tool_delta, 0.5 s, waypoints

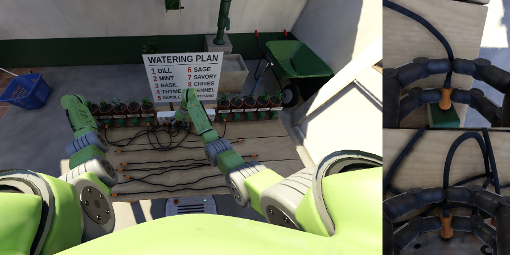R -82 701 436, -30 95 -13, -95 -31 -5, 0, tips 18 -8 131, 18 6 131, -18 11 129, -18 -12 130. L -628 703 401, -26 96 -9, -95 -27 -13, 0, tips 19 12 131, 18 -3 132, -18 -11 130, -18 12 130. Base. Camera 744, 0 85 53, 100 0 0

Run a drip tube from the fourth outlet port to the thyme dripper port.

R494500499500500500500t500520483i500472475m500472479r500529478 L499500500500500500500t499480485i500529472m500529478r500470477 B500500500
